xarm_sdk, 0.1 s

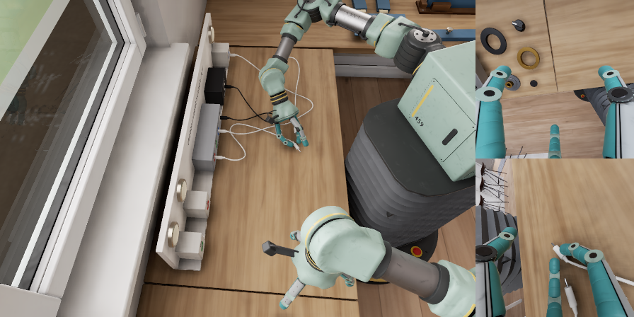R 374 -220 736, -15 74 -66, 12 -64 -76, 56, tips 0 -73 147, 15 9 147, -15 8 147. L 561 242 991, 0 0 -100, 0 -100 0, 142, tips 0 82 147, 71 -41 147, -71 -41 147. Base. Camera 716 337 1690, -11 -50 -86, -96 29 -4
right.set_servo_cartesian([373.6, -220.1, 736.3, -131.0, 0.2, 11.1])
right.set_gripper_position(333)
right.move_thumb(0.0, -72.9, 146.6)
right.move_index(14.9, 9.0, 146.8)
right.move_middle(-15.2, 8.3, 146.9)
left.set_servo_cartesian([561.1, 242.0, 991.1, -180.0, 0.1, 0.0])
left.set_gripper_position(850)
left.move_thumb(0.0, 82.0, 146.6)
left.move_index(71.1, -41.0, 146.5)
left.move_middle(-71.1, -41.1, 146.5)
base.move(0.0, 0.0, 0.0)

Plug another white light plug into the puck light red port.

right.set_servo_cartesian([373.8, -219.5, 732.9, -131.0, 0.2, 11.1])
right.set_gripper_position(332)
right.move_thumb(0.0, -72.7, 147.0)
right.move_index(14.6, 8.9, 146.6)
right.move_middle(-15.3, 8.8, 147.6)
left.set_servo_cartesian([560.9, 242.0, 991.1, -180.0, 0.1, 0.0])
base.move(0.1, 0.0, 0.0)
